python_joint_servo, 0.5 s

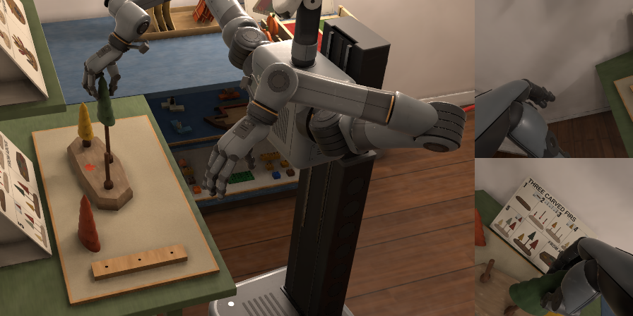R joints 90 114 -81 119 -87 57 -149, 493 -309 287, 1 2 -100, 100 -3 1, 22, tips 17 24 124, 25 62 125, 6 62 124, -14 43 56. L joints 67 130 -29 140 109 -75 59, 416 315 417, 0 0 -100, -96 -28 0, 96, tips 17 13 122, 29 -106 123, 6 -107 125, -18 -107 121. Torso joints 628. Camera 964 1304 1297, -40 -70 -59, -89 46 5
right.servo_j([1.574, 1.986, -1.415, 2.077, -1.518, 0.996, -2.600])
right.gripper.move(0.022)
right.move_thumb(0.017, 0.024, 0.124)
right.move_index(0.025, 0.062, 0.125)
right.move_middle(0.006, 0.062, 0.124)
right.move_ring(-0.014, 0.043, 0.056)
left.servo_j([1.161, 2.266, -0.510, 2.441, 1.902, -1.316, 1.029])
left.gripper.move(0.096)
left.move_thumb(0.017, 0.013, 0.122)
left.move_index(0.029, -0.106, 0.123)
left.move_middle(0.006, -0.107, 0.125)
left.move_ring(-0.018, -0.107, 0.121)
torso.move(0.628)

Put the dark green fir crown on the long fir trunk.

right.servo_j([1.573, 1.986, -1.416, 2.078, -1.519, 0.995, -2.600])
right.gripper.move(0.042)
right.move_thumb(0.017, 0.013, 0.124)
right.move_index(0.026, 0.077, 0.125)
right.move_middle(0.006, 0.076, 0.124)
right.move_ring(-0.014, 0.042, 0.061)
